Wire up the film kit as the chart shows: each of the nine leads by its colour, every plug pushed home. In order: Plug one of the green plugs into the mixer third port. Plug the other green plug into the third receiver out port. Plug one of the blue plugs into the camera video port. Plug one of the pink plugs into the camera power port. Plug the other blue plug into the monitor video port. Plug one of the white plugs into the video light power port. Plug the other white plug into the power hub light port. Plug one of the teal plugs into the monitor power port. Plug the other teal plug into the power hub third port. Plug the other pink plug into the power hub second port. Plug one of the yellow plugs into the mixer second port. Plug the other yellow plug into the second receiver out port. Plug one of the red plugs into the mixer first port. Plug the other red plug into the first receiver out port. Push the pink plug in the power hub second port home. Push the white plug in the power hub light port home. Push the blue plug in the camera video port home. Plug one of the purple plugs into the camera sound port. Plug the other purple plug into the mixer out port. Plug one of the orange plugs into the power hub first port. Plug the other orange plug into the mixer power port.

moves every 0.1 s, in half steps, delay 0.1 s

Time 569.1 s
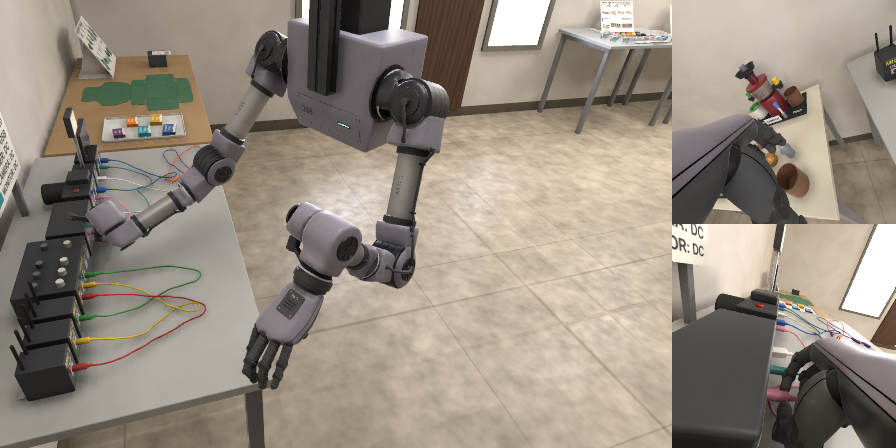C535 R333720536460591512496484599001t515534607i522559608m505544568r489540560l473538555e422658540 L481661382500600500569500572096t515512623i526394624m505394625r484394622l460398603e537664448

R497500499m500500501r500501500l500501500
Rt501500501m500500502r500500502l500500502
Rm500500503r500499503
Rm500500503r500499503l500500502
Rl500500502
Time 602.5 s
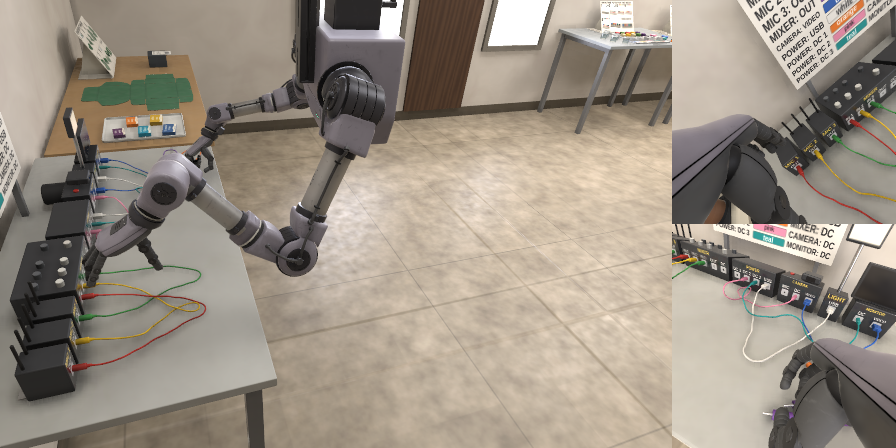C535 R388719631518594470408506462011t515528609i522564610m505544574r489540566l473538559e477646653 L401661432500600500598500522096t515512623i526394624m505394625r484394622l460398603e483664455

R498504501
hold
hold
hold
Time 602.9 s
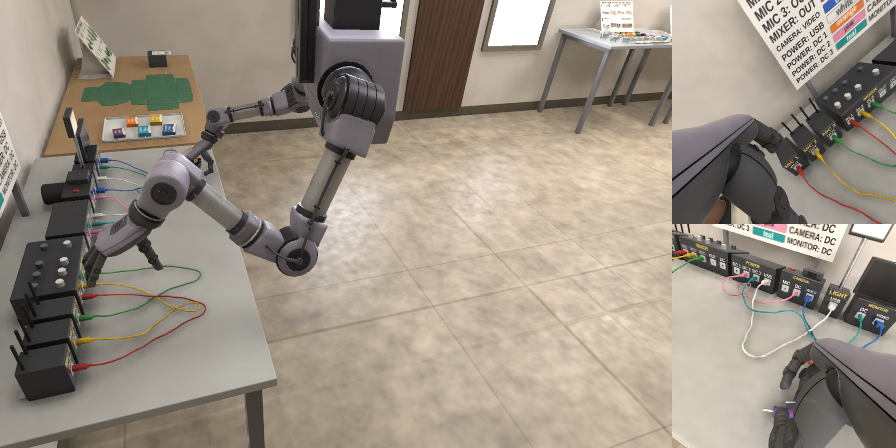C535 R387720631518594470408506462011t515528609i522564610m505544574r489540566l473538559e477646652 L401661432500600500598500522096t515512623i526394624m505394625r484394622l460398603e484664455

R503502501
R503506501
R503510501
R503512501
R505512501
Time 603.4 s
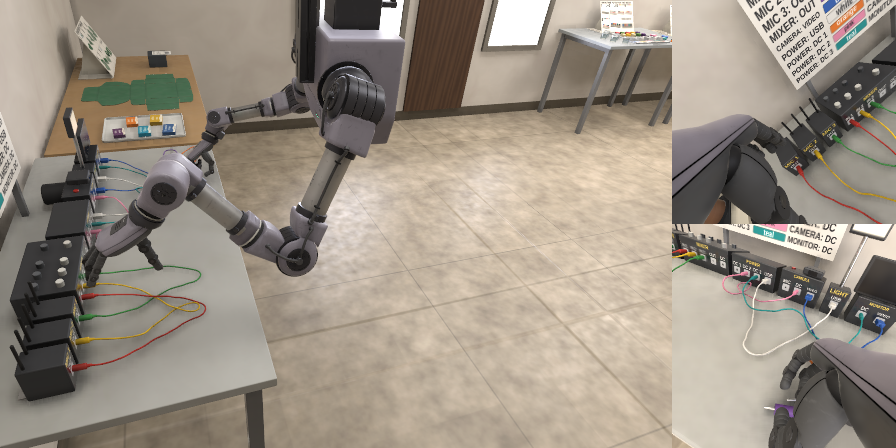C535 R388722631518594470408506462011t515528609i522564610m505544574r489540566l473538559e477647651 L401661432500600500598500522096t515512623i526394624m505394625r484394622l460398603e484664455

R503510501
R502510499
R500508500
R500506500
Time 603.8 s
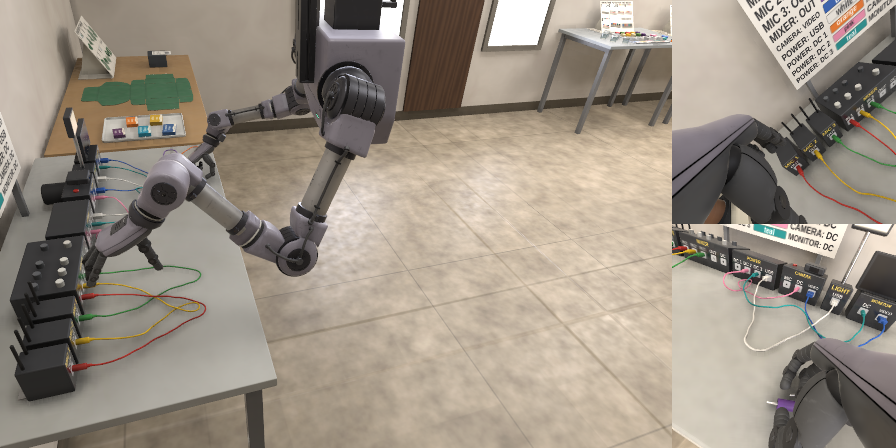C535 R388724631518594470408506462011t515528609i522564610m505544574r489540566l473538559e477648650 L401661432500600500598500522096t515512623i526394624m505394625r484394622l460398603e484664455

R500504500
R502504499
R503504501
R501504502
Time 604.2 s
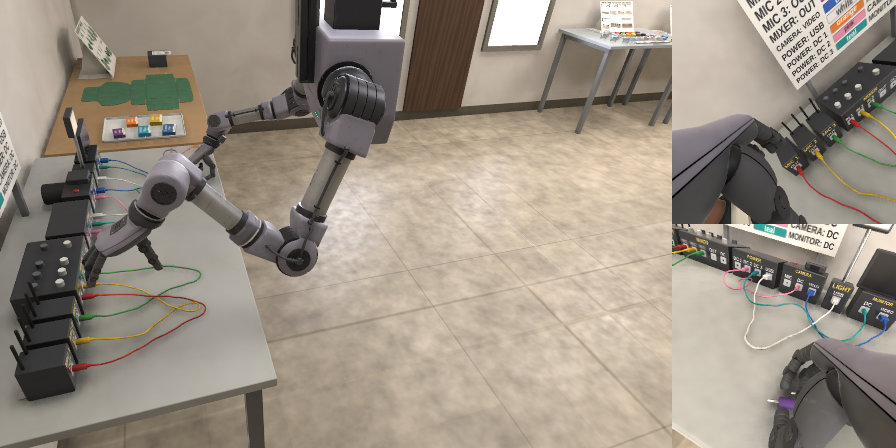C535 R389725631518594470408506462011t515528609i522564610m505544574r489540566l473538559e477649650 L401661432500600500598500522096t515512623i526394624m505394625r484394622l460398603e484664455

hold
R499502498
R500502500
R498504501
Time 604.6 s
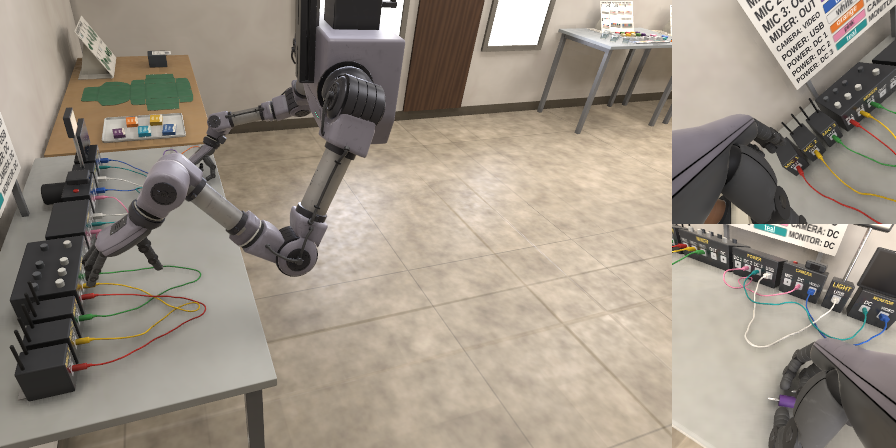C535 R389726631518594470408506462011t515528609i522564610m505544574r489540566l473538559e477649650 L401661432500600500598500522096t515512623i526394624m505394625r484394622l460398603e484664455

hold
R498504501
R500506500
R500500500
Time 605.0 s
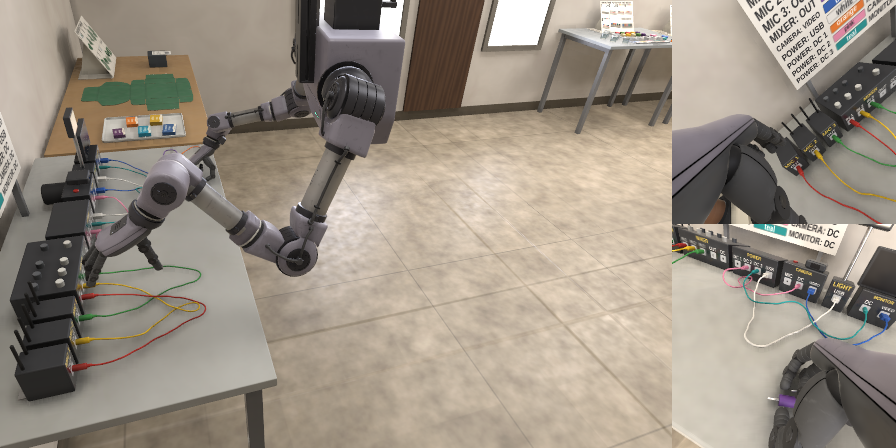C535 R388726631518594470408506462011t515528609i522564610m505544574r489540566l473538559e476649649 L401661432500600500598500522096t515512623i526394624m505394625r484394622l460398603e484664455

Rr500500501
hold
hold
hold
